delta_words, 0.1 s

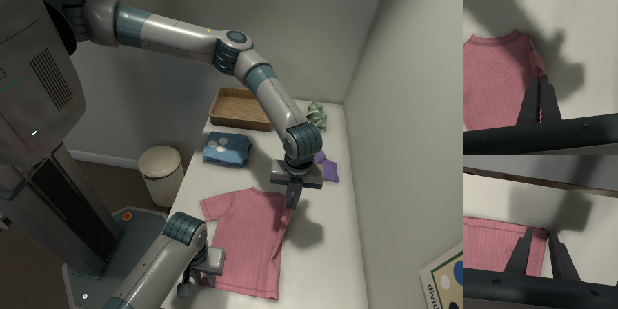R -78 744 230, 7 100 -1, -98 7 19, 30. L 170 680 420, 6 100 -1, 98 -6 -20, 4. Base. Camera 772, -1 74 67, 100 1 0

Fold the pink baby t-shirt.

R right 0 L right 30 down 14 near 7 tipaway 0 close 2 B500500500
